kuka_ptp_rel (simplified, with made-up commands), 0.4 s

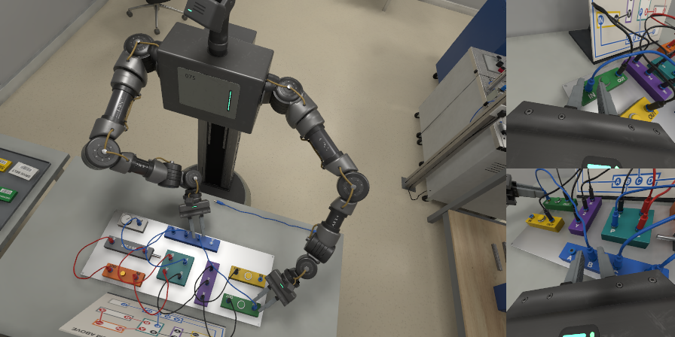R joints 74 2 -124 105 -1 -72 -69, 498 96 884, 74 42 -53, 50 -86 1, 25. L joints 72 55 -113 74 9 16 -99, 675 372 886, 67 -56 -49, -64 -77 1, 24. Torso joints 780. Base. Camera 885 224 1986, -56 0 -83, -24 96 16

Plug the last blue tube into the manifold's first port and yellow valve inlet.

R: PTP_REL {A1 5.50, A2 -0.08, A3 -7.49, A4 8.90, A5 5.42, A6 -0.32, A7 0.49}
R: GRIP(38.6)
L: PTP_REL {A1 8.50, A2 7.20, A3 -3.31, A4 10.08, A5 -10.10, A6 -0.01, A7 -3.08}
L: GRIP(22.5)
